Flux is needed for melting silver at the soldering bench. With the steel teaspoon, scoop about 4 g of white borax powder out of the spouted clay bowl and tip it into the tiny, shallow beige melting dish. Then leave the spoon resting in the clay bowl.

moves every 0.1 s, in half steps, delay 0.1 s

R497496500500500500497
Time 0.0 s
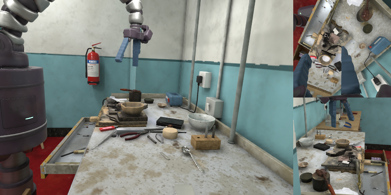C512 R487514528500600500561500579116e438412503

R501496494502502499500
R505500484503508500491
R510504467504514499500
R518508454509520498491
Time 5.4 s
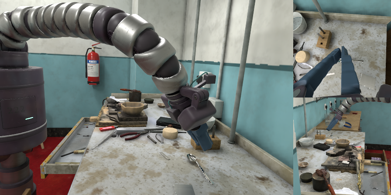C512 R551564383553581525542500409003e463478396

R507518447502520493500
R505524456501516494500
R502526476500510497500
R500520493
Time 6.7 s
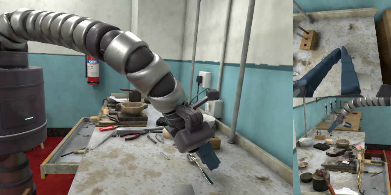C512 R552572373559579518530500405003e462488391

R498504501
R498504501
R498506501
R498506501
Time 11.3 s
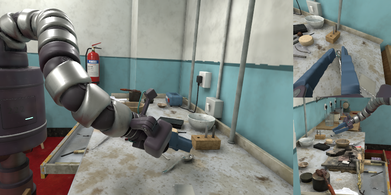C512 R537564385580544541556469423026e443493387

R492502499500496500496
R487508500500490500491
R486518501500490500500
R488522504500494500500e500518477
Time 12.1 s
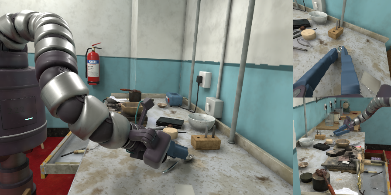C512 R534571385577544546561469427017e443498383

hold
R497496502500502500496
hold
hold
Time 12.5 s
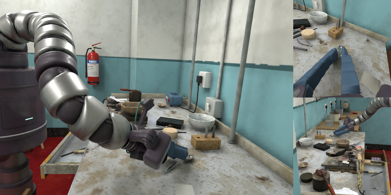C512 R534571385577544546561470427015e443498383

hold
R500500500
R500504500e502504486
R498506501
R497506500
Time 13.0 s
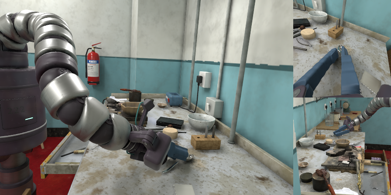C512 R534572385577544546561470427015e443498382

R497508500
R498496501500500500500
hold
R498496501
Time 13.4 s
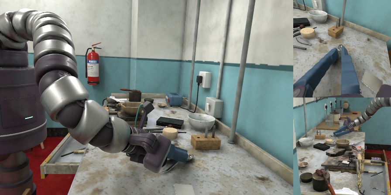C512 R534572385577544546561470427015e443499381

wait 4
R497498500
R497498500499500498494
R497502500
R498502501
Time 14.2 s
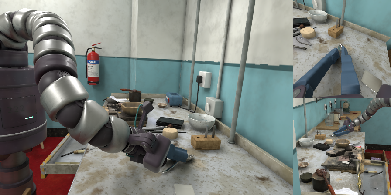C512 R534573385577544546561469427009e443500381

R498500501
R498498501
R498498501500500500491e503494490
Re503494490
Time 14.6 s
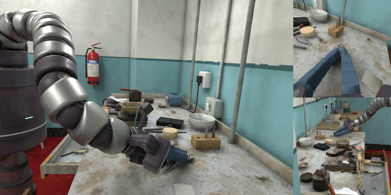C512 R534573385577544546561469427006e443500381

hold
hold
hold
hold
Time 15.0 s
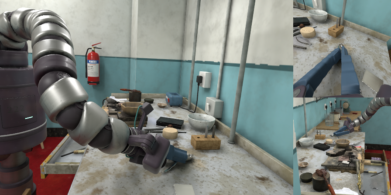C512 R534573385577544546561469427003e443499380

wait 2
R498486504498498501500
R494472509497498502500
R489452516495498504500
R486438528495494506500
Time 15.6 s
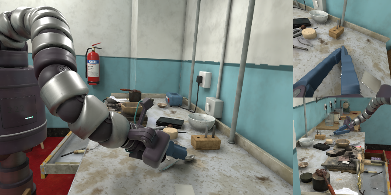C512 R533570386577545545561469427000e443495380

R484424532493492508500e491412514
R500516493502502499500e506528501
Re511570492
R502536489
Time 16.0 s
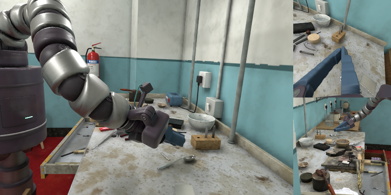C512 R532566388576548545562469428000e442484382

hold
hold
R500498497503504498514
R502498493509510496519
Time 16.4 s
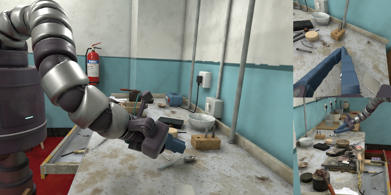C512 R533567387576546545562469428000e442489381

R506496488515518494500
R508494487518520491515
R506496491514516492500
R504496492511512494500
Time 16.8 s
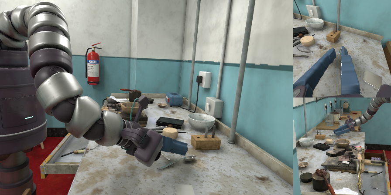C512 R534567385584537540551475418024e440493381

R502494496
R500494497502502499500
hold
R498496501
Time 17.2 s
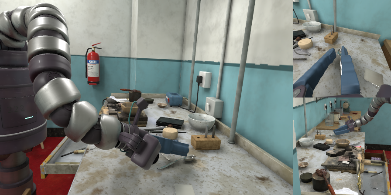C512 R535567384586534538547477415024e440495382

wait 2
R498496501
hold
R500496503
hold
R498496501
hold
R497500502500500500493
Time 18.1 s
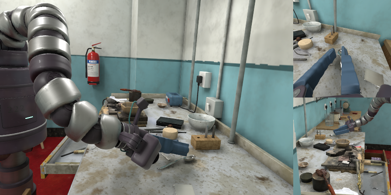C512 R535567384586534538547477415024e440495382

R496508505500502500500
R496512505500502500492
R498514504
R497510502
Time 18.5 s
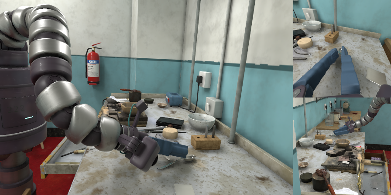C512 R535569385586534537546477414015e440496383

hold
R497498500
hold
hold
R498500501
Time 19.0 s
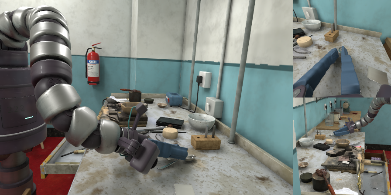C512 R534571385586534537546477414015e440498383

R499504498
R499506498
R499508498
R498508501
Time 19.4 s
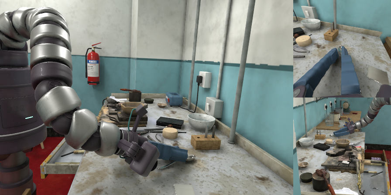C512 R534573385586534537546477414015e441500383

R498508501
R498496501
hold
hold
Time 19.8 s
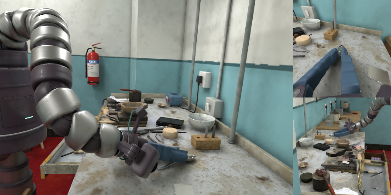C512 R534573384586534537546478414015e441500383

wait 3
R500498503
R498498501500500500494
R498500501
R498502501
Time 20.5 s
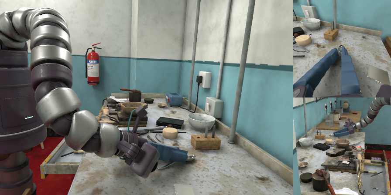C512 R534573385586535537546477414009e441500383

hold
hold
R500498500499500498493
hold
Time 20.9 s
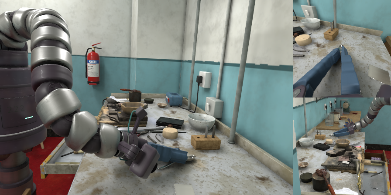C512 R534573385586534537546477414008e441501383

R498498501
hold
hold
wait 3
R496488505500498503500
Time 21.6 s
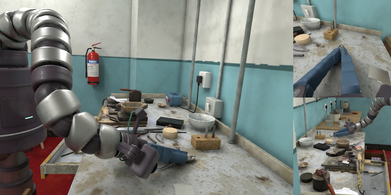C512 R535573385586534537546476414005e441501383

R493474510498498504500
R490456517495496504500
R487444520494492505500
R484428525493488508500
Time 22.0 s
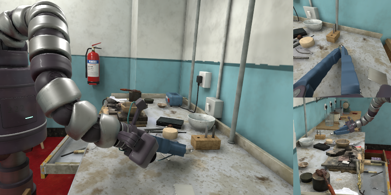C512 R533567387585537537547475416005e439494383

R480418530493488508500
R476416538492486509500
R469424546490484510500
R464434555488482511500
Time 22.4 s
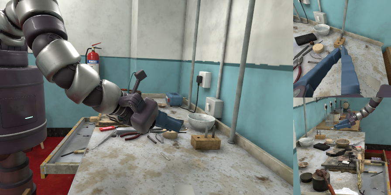C512 R528549396579545541556473422005e432468381

R456444568488480514500e476418511
R451460577488480514500e476428515
R452476579487482512500e485436516
R447488583490482513500
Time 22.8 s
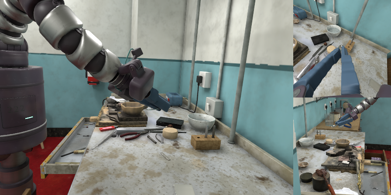C512 R520541411571554545566471430005e427455383

R447492583490482513500
R447494583488482514500
R447494585488482514500
R450496583488482514500
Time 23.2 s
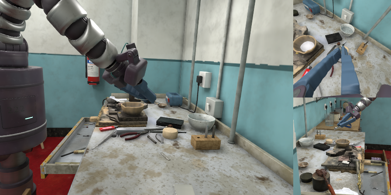C512 R510540429561564547575471441005e424444389

R450496583488484514500
R450500583488484514500
R452502582490484513500
R454502575491486512500
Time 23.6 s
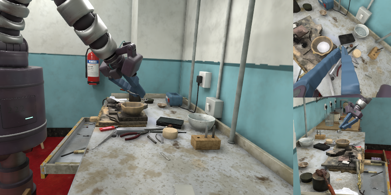C512 R500539447551572547583473452005e425435400

R454506575490488510500
R461506565492490509500
R467508555493490508500
R476504541496492505500
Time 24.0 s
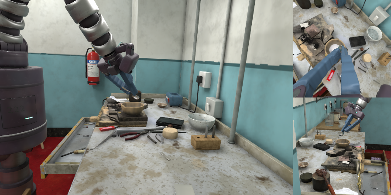C512 R491541463542579546589475461005e428430411

R483500528498496504500
R491498514
hold
hold
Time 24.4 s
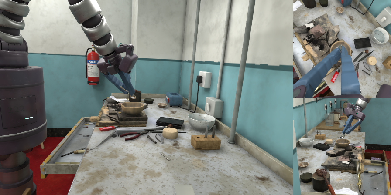C512 R488542468539580545590477464005e430428417

hold
hold
R497506500501506504500
R499514498501512512500
R500524500503518518500
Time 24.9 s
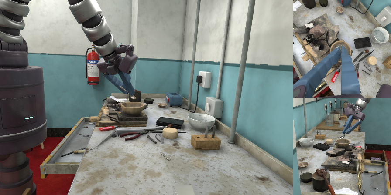C512 R488543468538581545590479462005e431429417

R501530502504522522500
R498534501505524524500
R500532500504522519500
R500526500504514509500
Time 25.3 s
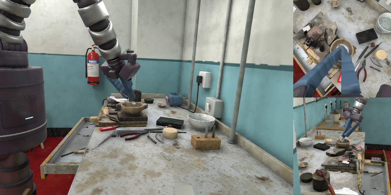C512 R489549468532585543585495448005e439430425

R500520500
R498516501503502498500
R498514501503500498514
R497508500502500499506
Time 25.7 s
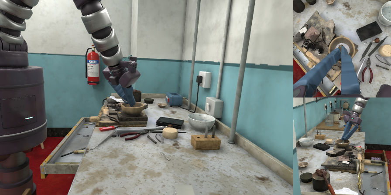C512 R489555469531585544582500443005e441435424

hold
hold
R499496498500500500503
hold
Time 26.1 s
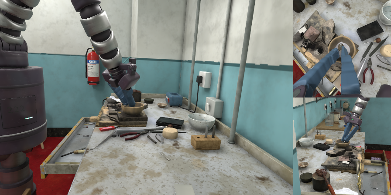C512 R489557469531584544582500443012e441437422

hold
hold
R498486501500500500503e502488509
R497474500500500500510e497476512
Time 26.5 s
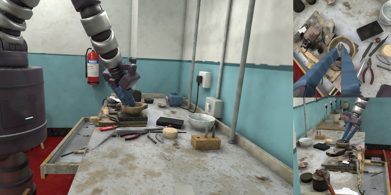C512 R490557468531584544582500443015e441437422

R493468488502500499500e490474500
R489468476503498498505
R484476462505496496500
R481488452506494495506
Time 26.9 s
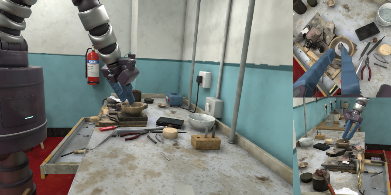C512 R488550465532583545583499444030e438431419

R479496446508494497500
R479500449508494497500
R483514465
R489528478502498499500
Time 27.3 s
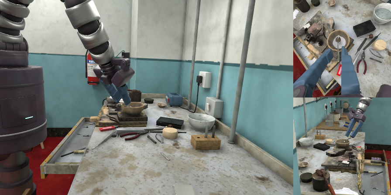C512 R484550455532580550584500446036e434433409

R493530490
R496522495500500500504
hold
R498500501
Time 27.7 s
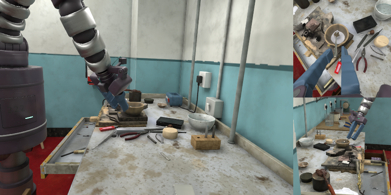C512 R483556452532579552585500447038e434440403

R497496502499500498497
hold
R498496501500500500500
hold
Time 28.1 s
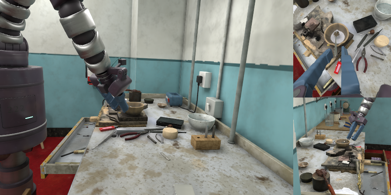C512 R483557452533579551585499447037e434440403

hold
hold
hold
R494498505500502500493
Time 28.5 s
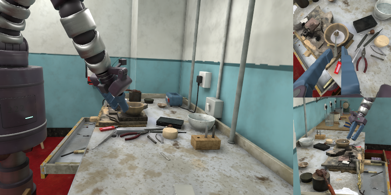C512 R483557452532579551585500447037e434440403

R490498510500504500486
R488498511500506500500
R488500511500506500494
R488500511500506500500
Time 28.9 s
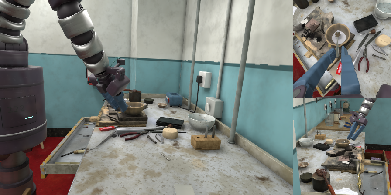C512 R482557453534579551583500445023e431441402

R488498511
R493498508500502500500
hold
hold
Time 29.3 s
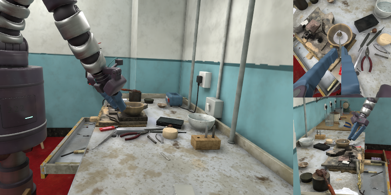C512 R480557455536579550582499442017e428443401

R499498498498500501493
hold
R497496500500500500500
hold
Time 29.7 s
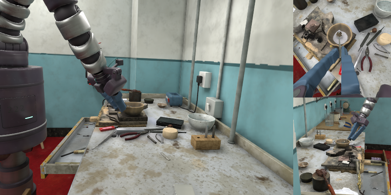C512 R480558455536580549581499442010e429442402

hold
R498498501500500500490
hold
hold
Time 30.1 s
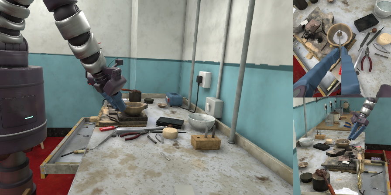C512 R480557455536579549581500442008e429442402

hold
hold
hold
hold
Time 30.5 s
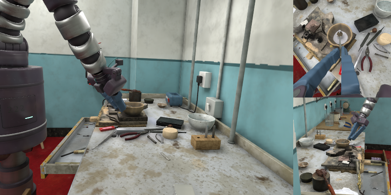C512 R480557455536579549581500442008e429442402

hold
hold
R498488497494498505500
R497478492486496508500
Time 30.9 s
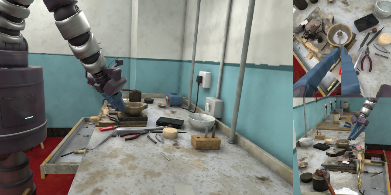C512 R480557455536579549581500442008e429442402

R496470491478492514500
R496464488475492517500
R496464488472492519500e533430630
R495468486470492520500e526448631
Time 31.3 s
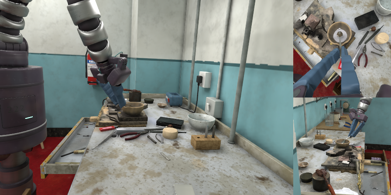C512 R480552453526588539584499446008e436427421

R498474484470494517500
R494480489472494516500
R495492494481496512500
R498504497489498506500
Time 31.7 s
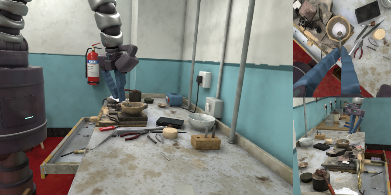C512 R479546450510598517587500451008e441420452

R498510501498500501500
R500508507503500498500
R503504510505500496500
R504502512503500498500
